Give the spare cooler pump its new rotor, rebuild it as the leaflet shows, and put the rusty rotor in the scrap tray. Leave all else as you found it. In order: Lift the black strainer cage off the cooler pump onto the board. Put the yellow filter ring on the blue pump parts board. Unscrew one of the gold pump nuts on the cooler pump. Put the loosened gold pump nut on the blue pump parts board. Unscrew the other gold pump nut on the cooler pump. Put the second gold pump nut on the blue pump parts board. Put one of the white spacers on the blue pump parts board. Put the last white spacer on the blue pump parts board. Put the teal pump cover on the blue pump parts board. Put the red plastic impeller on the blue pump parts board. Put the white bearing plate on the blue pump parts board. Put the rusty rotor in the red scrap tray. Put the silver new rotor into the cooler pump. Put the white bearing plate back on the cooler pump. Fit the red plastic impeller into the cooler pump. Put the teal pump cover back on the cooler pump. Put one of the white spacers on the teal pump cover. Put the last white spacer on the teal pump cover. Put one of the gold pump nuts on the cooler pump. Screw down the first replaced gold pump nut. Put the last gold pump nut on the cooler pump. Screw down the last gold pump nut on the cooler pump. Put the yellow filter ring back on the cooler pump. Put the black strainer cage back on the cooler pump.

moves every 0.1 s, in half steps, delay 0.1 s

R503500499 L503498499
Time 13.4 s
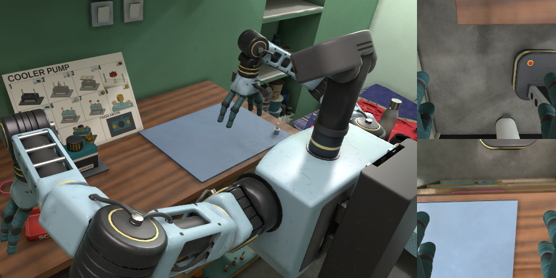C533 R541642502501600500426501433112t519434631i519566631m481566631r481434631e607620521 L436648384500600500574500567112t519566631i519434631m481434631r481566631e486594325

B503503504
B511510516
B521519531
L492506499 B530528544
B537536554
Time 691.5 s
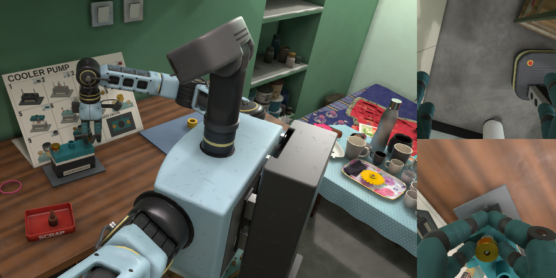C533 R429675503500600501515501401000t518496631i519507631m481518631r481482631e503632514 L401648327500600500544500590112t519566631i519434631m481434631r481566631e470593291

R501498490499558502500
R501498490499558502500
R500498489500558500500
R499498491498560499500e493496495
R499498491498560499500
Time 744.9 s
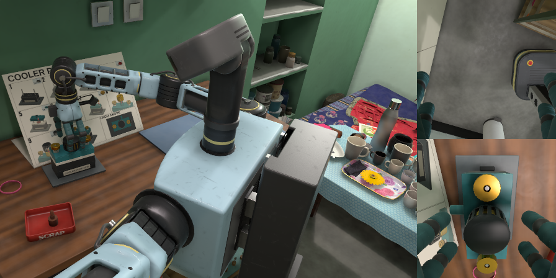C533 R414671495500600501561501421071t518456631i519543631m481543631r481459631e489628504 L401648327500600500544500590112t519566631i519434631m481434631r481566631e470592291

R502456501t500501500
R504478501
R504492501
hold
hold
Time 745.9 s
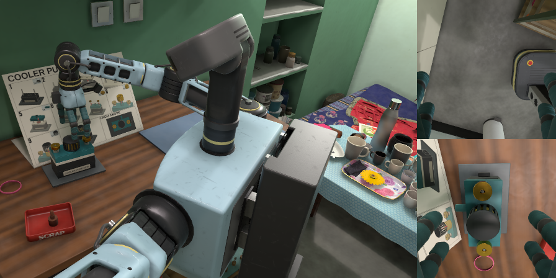C533 R417662496499600501560501420087t519448632i519551632m481550631r481450631e493624508 L401648327500600500544500590112t519566631i519434631m481434631r481566631e470591291

R610476526499512497500e591482562
R615478530499518497500
R618484533499524497500
R618486533499528497500
R618488531497526497500
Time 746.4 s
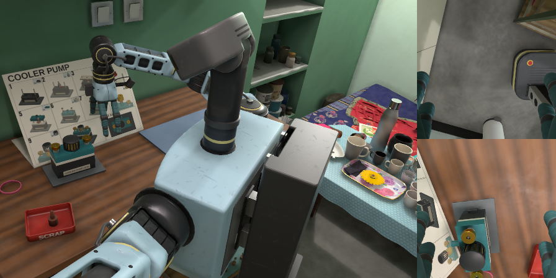C533 R442656502499600502549503413112t519434631i519566631m481566631r481434631e514621521 L401648327500600500544500590112t519566631i519434631m481434631r481566631e469591291

R618490531497526497500
R616492531499524497500
R608492530499524497500
R599492526499520497500
R579494522499518497500
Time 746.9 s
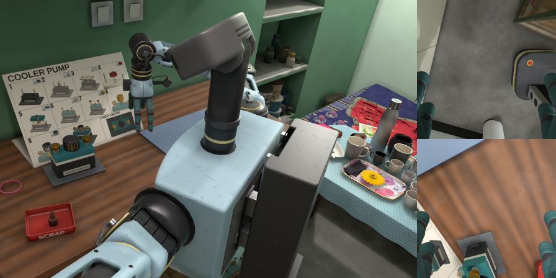C533 R465654508499600502532502405112t519434631i519566631m481566631r481434631e539621525 L401648327500600500544500590112t519566631i519434631m481434631r481566631e469591291

R560494515499512497500
R535496508499508497500
R518498504
hold
hold
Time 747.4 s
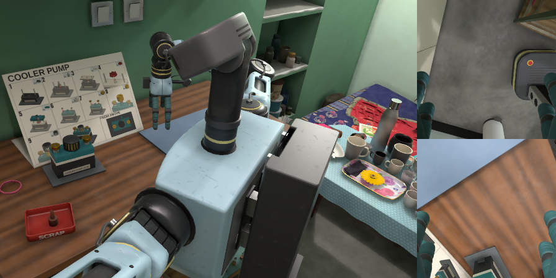C533 R479653512500600501522501402112t519434631i519566631m481566631r481434631e551620524 L401648327500600500544500590112t519566631i519434631m481434631r481566631e469591291

hold
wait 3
R501500498
hold
hold
hold
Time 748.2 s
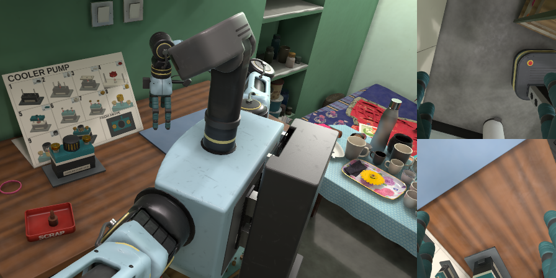C533 R479653512500600501522501402112t519434631i519566631m481566631r481434631e551620524 L401648327500600500544500590112t519566631i519434631m481434631r481566631e469591291

hold
hold
hold
hold
hold
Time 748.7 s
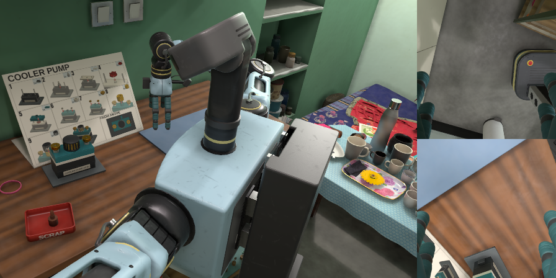C533 R479653512500600501522501402112t519434631i519566631m481566631r481434631e551620524 L401648327500600500544500590112t519566631i519434631m481434631r481566631e469591291

hold
hold
hold
hold
hold
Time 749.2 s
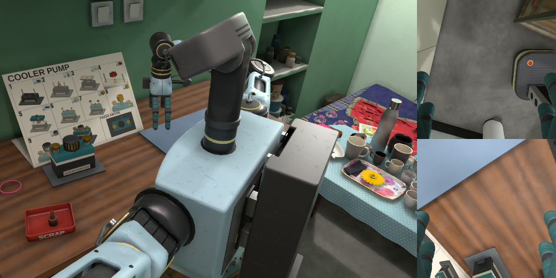C533 R479653512500600501522501402112t519434631i519566631m481566631r481434631e551620524 L401648327500600500544500590112t519566631i519434631m481434631r481566631e469591291

done
